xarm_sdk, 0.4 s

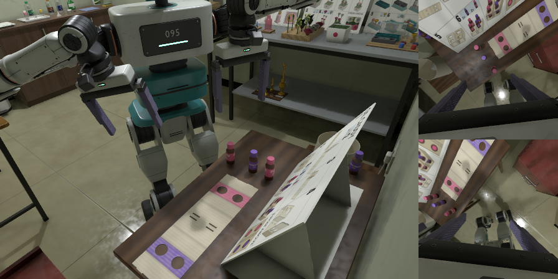R 379 -206 198, -6 26 -96, -51 -84 -19, 128. L 431 92 219, 0 0 -100, 0 -100 0, 128. Camera 1035 -267 582, -75 32 -58, 42 91 -5
right.set_servo_cartesian([379.4, -205.6, 198.2, -168.6, 10.2, -29.2])
right.set_gripper_position(850)
left.set_servo_cartesian([431.4, 91.8, 218.6, -180.0, 0.0, 0.1])
left.set_gripper_position(850)

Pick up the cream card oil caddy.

right.set_servo_cartesian([387.4, -189.5, 202.1, -176.0, 3.9, -26.8])
left.set_servo_cartesian([431.2, 91.9, 218.5, -180.0, 0.0, 0.1])
